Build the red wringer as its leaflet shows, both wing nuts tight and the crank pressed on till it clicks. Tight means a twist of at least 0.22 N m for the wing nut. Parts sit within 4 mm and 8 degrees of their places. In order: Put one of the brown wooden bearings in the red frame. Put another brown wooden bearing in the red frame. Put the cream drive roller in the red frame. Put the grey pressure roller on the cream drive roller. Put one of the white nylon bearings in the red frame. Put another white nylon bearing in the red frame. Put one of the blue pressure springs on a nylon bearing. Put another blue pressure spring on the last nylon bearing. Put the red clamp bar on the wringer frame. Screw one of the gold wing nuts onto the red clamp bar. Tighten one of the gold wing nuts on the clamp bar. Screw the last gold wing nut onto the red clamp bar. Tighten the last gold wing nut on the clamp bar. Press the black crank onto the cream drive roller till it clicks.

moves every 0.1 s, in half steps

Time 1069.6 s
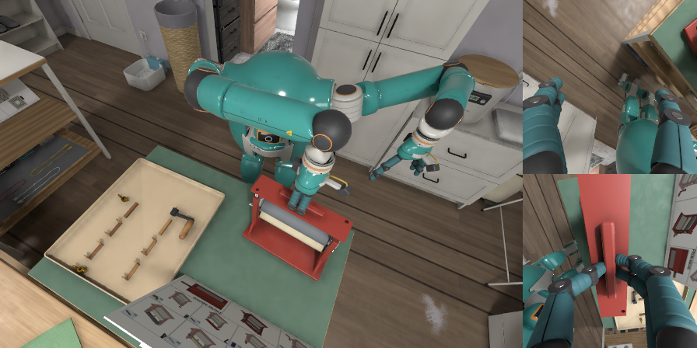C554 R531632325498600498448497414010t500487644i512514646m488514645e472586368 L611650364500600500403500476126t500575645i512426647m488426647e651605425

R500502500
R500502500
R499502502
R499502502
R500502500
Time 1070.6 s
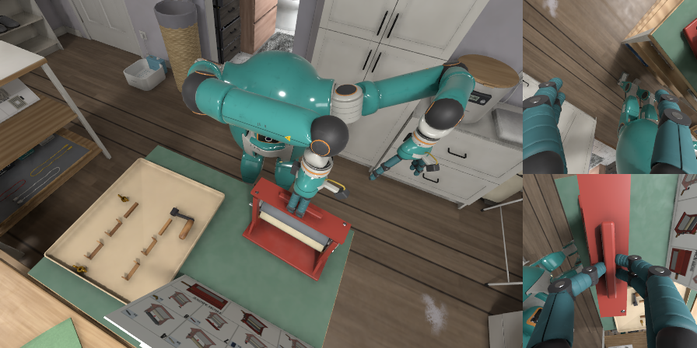C554 R531635325498600497448497414010t500487644i512514646m488514645e471588367 L611650364500600500403500476126t500575645i512426647m488426647e651605425

R500502500
R502502501
R499502502
R499502502
R500500500t500520490m500484494
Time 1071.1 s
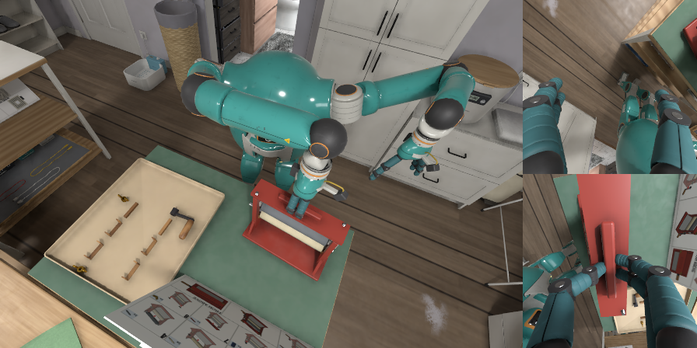C554 R531636325498600497448497414010t500487644i512514646m488514645e470588367 L611650364500600500403500476126t500575645i512426647m488426647e651605425

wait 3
R502502501
hold
hold
R502504501
hold
R500496500
hold
R502498501
hold
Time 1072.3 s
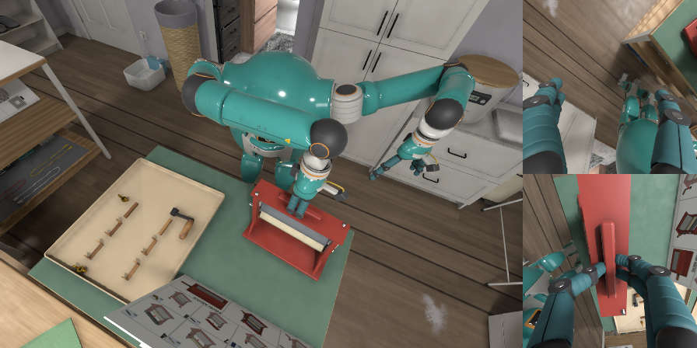C554 R531636325498600498448497414010t500487644i512514646m488514646e470588367 L611650364500600500403500476126t500575645i512426647m488426647e651605425

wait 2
R500500500t500517492i500483492m500486494
Rt500507497i500493497m500494498
Rt500499500i500501500m500501500
Rt500498500i500502500m500502500
Rt500497500i500503500m500503500
Rt500497500i500504500m500504500
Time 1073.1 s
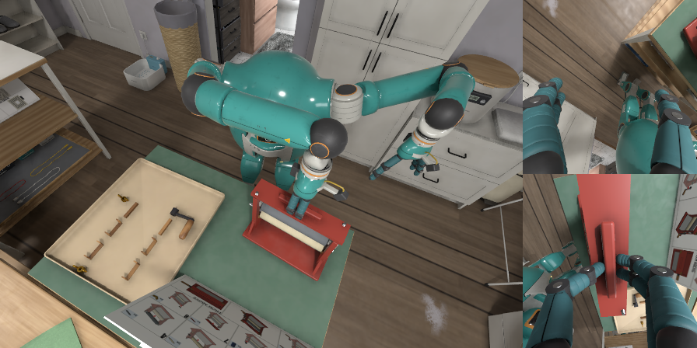C554 R531636325498600497448497414016t500483644i512517646m488517646e470588367 L611650364500600500403500476126t500575645i512426647m488426647e651605425

Rt500494500i500505500m500505500
Rt500495501i500505501
Rt500496501m500503500
hold
Rt500498501i500501500
Rt500498501
Rt500497501
R502502501
Rm500501500
hold
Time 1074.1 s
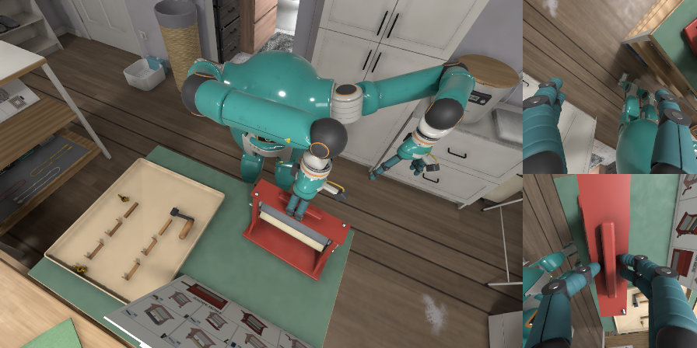C554 R531636325498600497448497414028t500477645i512522647m488522646e470588367 L611650364500600500403500476126t500575645i512426647m488426647e651605425

R500488500t500497500
R502472501
R498454503499498502500t500499500
R489444505500494500500t500501500
R477448509500488500500
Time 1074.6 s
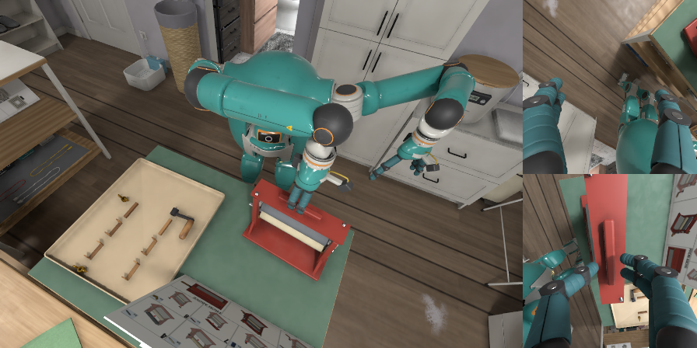C554 R530627325498600497450497413030t500475646i512522647m488523646e472585369 L611650364500600500403500476126t500575645i512426647m488426647e651605425

R465464513500480500500
R454478518502472501500t500501500
R446490519502468501500e437488504
R442494521503466499500
R442494521503464499500
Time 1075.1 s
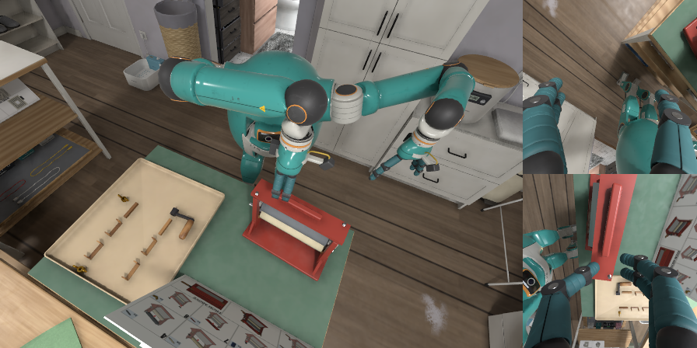C554 R517621330499600498474497403029t500476645i512522647m488523646e457581370 L611650364500600500403500476126t500575645i512426647m488426647e651605425

R442496521503464499500
R442494521502464501500
R442494521502466501500
R444494523503466499500
R442496521503464499500e444502515
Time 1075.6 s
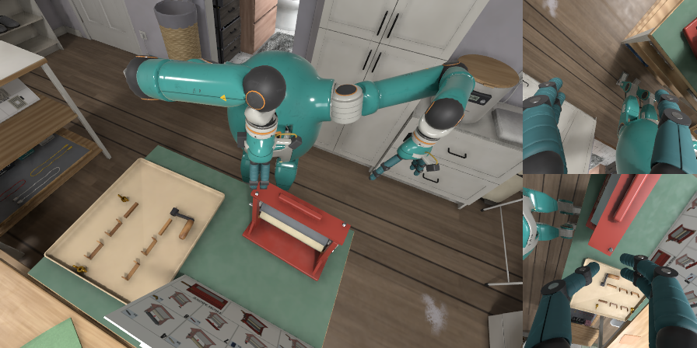C554 R502620336500600499508499400029t500476645i512522647m488523646e440583372 L611650364500600500403500476126t500575645i512426647m488426647e651605425

R443496520502464501500e447496522
R444500518502466501500e451490527
R444504518503466499500e451500523
R447506515502464501500e451510520
R446514512502464501500
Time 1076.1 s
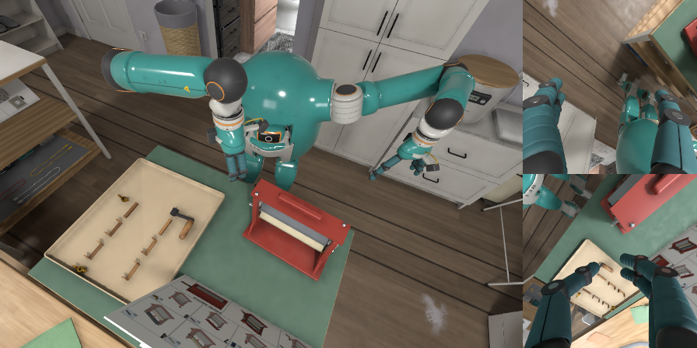C554 R486620341500600499541500409029t500476645i512522647m488523646e425583378 L611650364500600500403500476126t500575645i512426647m488426647e651605425

R447514510500466500500
R448516509500466500500
R448516509502464501500
R448516509502464501500
R448516509500466500500e459510528
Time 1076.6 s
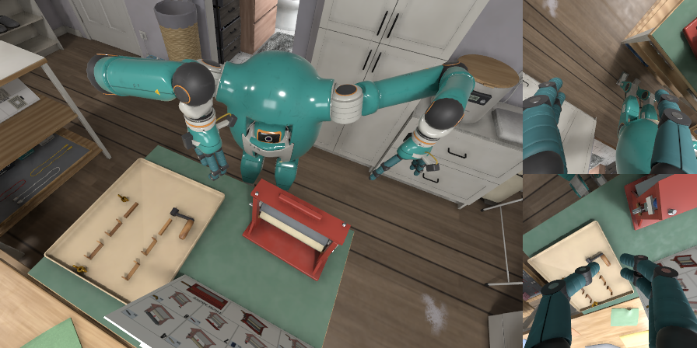C554 R472625343500600500569500428029t500476645i512522647m488523646e413589383 L611650364500600500403500476126t500575645i512426647m488426647e651605425

R448516509500466500500e462500535
R448516509500464500500e464506531
R449516507502464501500e465516527
R449516507502466501500e468516527
R448516509500466500500
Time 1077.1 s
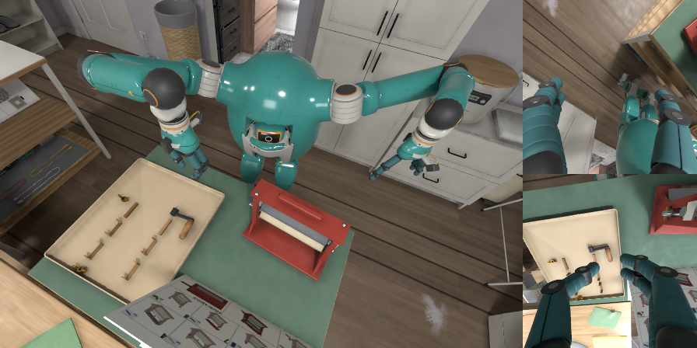C554 R458629346500600500589500455029t500476645i512522647m488523646e402592391 L611650364500600500403500476126t500575645i512426647m488426647e651605425

R448516509500464500500
R447516510500464500500
R448516509500464500500
R448518509500464500500
R448520509501466503500
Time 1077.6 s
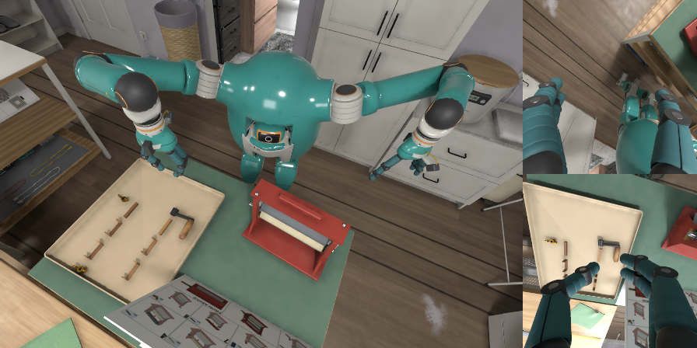C554 R444634348500600500599500487029t500476645i512522647m488523646e394598400 L611650364500600500403500476126t500575645i512426647m488426647e651605425

R446524509501466503500
R443530510500464500500
R438536509500464500500
R438540509500464500500e476514547
R440542510500464500500e480512544
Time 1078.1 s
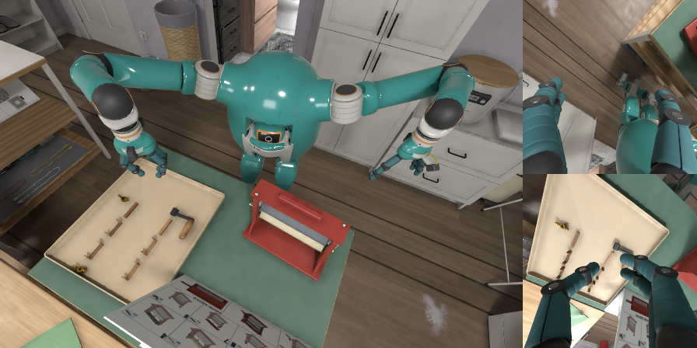C554 R427643351500600500598500521029t500476645i512522647m488523646e386603411 L611650364500600500403500476126t500575645i512426647m488426647e651605425

R441540509500466500500e482514541
R441542509500466500500e486510539
R438540509500464500500
R438538509499464502500
R440540510499464502500
